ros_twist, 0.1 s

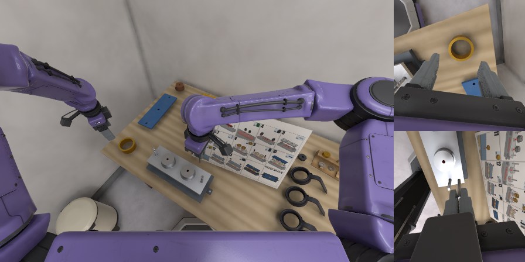R 362 -10 1044, 0 -1 -100, 86 -51 1, 7. L 500 379 981, 0 1 -100, 86 51 0, 69. Base. Head 0 55. Camera 122 0 1518, 57 0 -82, 0 -100 0

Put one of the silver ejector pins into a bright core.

right_twist: {linear: {x: -0.022, y: 0.082, z: -0.065}, angular: {x: 0.00, y: 0.00, z: 0.00}}
right_gripper: {position: 0.000}
left_twist: {linear: {x: 0.000, y: 0.000, z: 0.000}, angular: {x: 0.00, y: 0.00, z: 0.00}}
left_gripper: {position: 0.069}
cmd_vel: {linear: {x: 0.000, y: 0.000}, angular: {z: 0.00}}
head: {pan: 0.00, tilt: 0.00}
